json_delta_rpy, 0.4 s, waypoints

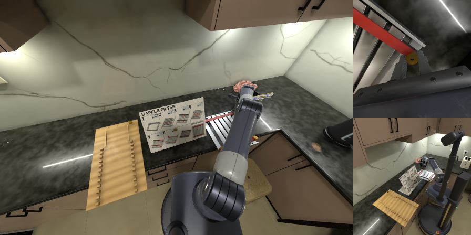R 659 -325 54, 1 0 -100, 95 -30 0, 26. Base. Head 0 52. Camera 18 152 787, 62 0 -78, 0 -100 0

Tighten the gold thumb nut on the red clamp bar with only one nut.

{"arm": {"position": {"x": 0.9, "y": -0.2, "z": 0.9}, "rotation": {"roll": 0.0, "pitch": 0.1, "yaw": -49.2}, "grip": 0.00}, "base": {"forward": 0.0, "left": -0.1, "turn_left": 0.0}, "head": {"pan": 0.0, "tilt": -0.1}}
